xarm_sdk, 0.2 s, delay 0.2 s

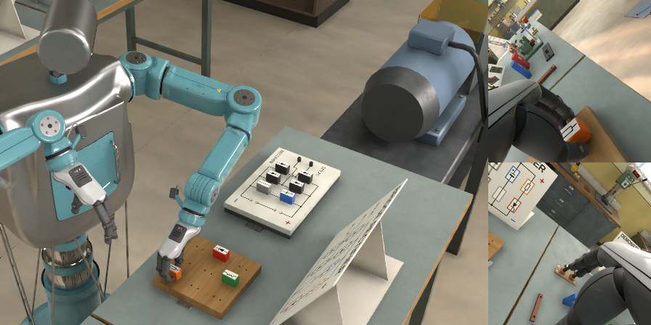R 402 -181 304, 0 0 -100, 100 0 0, 96, tips 15 -12 123, 21 106 124, 4 106 125. L 436 10 42, 0 0 -100, -17 99 0, 22, tips 15 -28 124, 21 -65 125, 4 -64 126. Base. Camera 1324 -829 1297, -50 62 -60, 75 66 5
right.set_servo_cartesian([402.0, -180.8, 304.3, -180.0, 0.0, 90.0])
right.set_gripper_position(850)
right.move_thumb(15.1, -11.9, 123.1)
right.move_index(21.2, 105.6, 124.3)
right.move_middle(4.0, 106.2, 125.3)
left.set_servo_cartesian([436.1, 10.1, 41.6, -180.0, 0.1, -170.4])
left.set_gripper_position(191)
left.move_thumb(15.2, -27.9, 124.5)
left.move_index(21.3, -65.3, 125.4)
left.move_middle(3.8, -63.6, 126.0)
base.move(0.0, 0.0, 0.0)

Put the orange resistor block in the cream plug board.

right.set_servo_cartesian([402.1, -180.4, 304.3, -180.0, 0.0, 90.0])
left.set_servo_cartesian([436.7, 11.0, 44.8, -180.0, 0.1, -170.4])
left.set_gripper_position(14)
left.move_thumb(16.5, -45.4, 119.8)
left.move_index(20.3, -53.3, 122.1)
left.move_middle(4.8, -59.2, 123.7)
base.move(-0.1, -0.2, 0.0)
